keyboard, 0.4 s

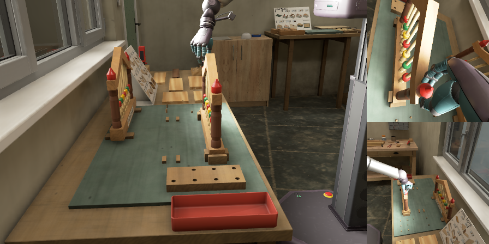R 87 243 1352, 5 99 9, -48 10 -87, 25, tips 14 25 124, 24 65 125, 7 66 126, -11 43 56, -22 42 51. Base. Camera 510, -1 35 94, 100 3 0

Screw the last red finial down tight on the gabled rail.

> z21 thumb 1 -8 0 index 0 11 0 middle -1 13 -1 ring 0 -1 6 little 0 -2 3
